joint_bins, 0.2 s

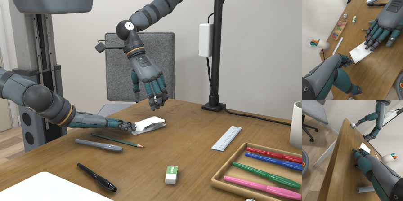R joints -7 42 -30 93 -95 36 97, 318 -143 700, 20 13 -97, 29 94 19, 36, tips 55 104 74, 26 150 89, 3 159 94, -18 147 95, -40 123 85. L joints 70 31 -121 121 18 -72 90, 326 63 788, -5 17 -98, -92 37 11, 81, tips 15 1 124, 21 -94 126, 4 -95 125, -12 -95 121, -28 -96 107. Torso joints 756. Camera 868 -703 1085, -54 79 -30, 83 56 -2

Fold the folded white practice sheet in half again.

128 128 128 128 128 128 128 53 128 128 128 128 128 128 128 128 128 128 128 128 128 128 128 128 128 128 128 128 128 128 215 128 128 128 128 128 128 128 128 128 128 128 128 128 128 128 128
